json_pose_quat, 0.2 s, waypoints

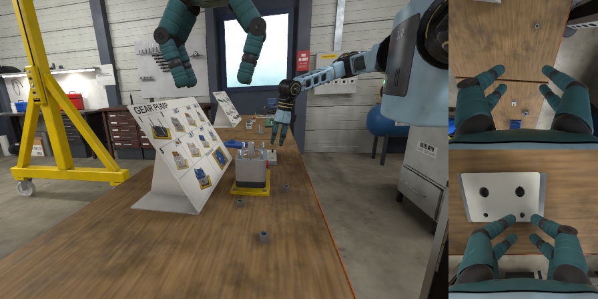R 434 -288 65, 20 4 -98, 21 -98 0, 22, tips 19 -19 131, 19 19 131, -19 19 131, -19 -19 131. L 380 376 310, 0 0 -100, -96 -27 0, 57, tips 18 37 131, 19 -36 131, -19 -37 131, -19 37 131. Base. Camera 254 627 294, 41 -87 -27, -91 -41 -5
{"right": {"position": [0.434, -0.288, 0.065], "rotation": [0.011, -0.989, -0.105, -0.102], "gripper": 0.022, "thumb": [0.019, -0.019, 0.131], "index": [0.019, 0.019, 0.131], "middle": [-0.019, 0.019, 0.131], "ring": [-0.019, -0.019, 0.131]}, "left": {"position": [0.380, 0.376, 0.310], "rotation": [0.000, -0.797, 0.603, 0.002], "gripper": 0.057, "thumb": [0.018, 0.037, 0.131], "index": [0.019, -0.036, 0.131], "middle": [-0.019, -0.037, 0.131], "ring": [-0.019, 0.037, 0.131]}, "base": [0.000, 0.000, 0.000]}

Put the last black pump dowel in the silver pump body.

{"right": {"position": [0.433, -0.287, 0.061]}, "left": {"position": [0.379, 0.375, 0.310], "gripper": 0.058, "index": [0.019, -0.037, 0.131]}}
